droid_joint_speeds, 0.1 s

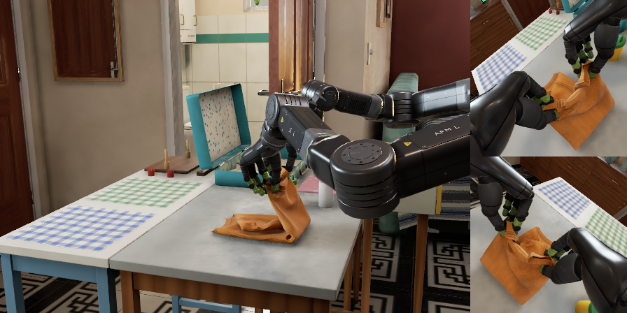R joints 75 33 -66 94 63 -67 42, 562 -63 131, -11 23 -97, 94 33 -3, 3, tips 15 38 125, 21 55 126, 4 56 125, -12 49 122, -28 51 109. L joints 75 30 -65 91 63 -67 39, 565 40 130, -12 -23 -97, -93 38 3, 1, tips 16 -34 125, 21 -51 126, 4 -49 126, -13 -46 122, -27 -48 110. Torso joints 248. Base. Camera 229 1159 460, 34 -91 -22, -94 -35 -2

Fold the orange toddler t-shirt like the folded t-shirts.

[0.05, -0.24, 0.00, -0.56, 0.15, 0.03, -0.27, 1.00, 0.000, 0.000, 0.000, -0.005, -0.012, -0.005, 0.000, 0.000, 0.000, 0.000, 0.000, 0.000, 0.000, 0.000, 0.000, 0.17, -0.20, -0.15, -0.62, 0.32, 0.10, -0.34, 1.00, 0.000, 0.000, 0.000, 0.000, 0.000, 0.000, 0.000, 0.000, 0.000, 0.000, 0.000, 0.000, 0.000, 0.000, 0.000, -0.005, 0.000, 0.000, 0.00]
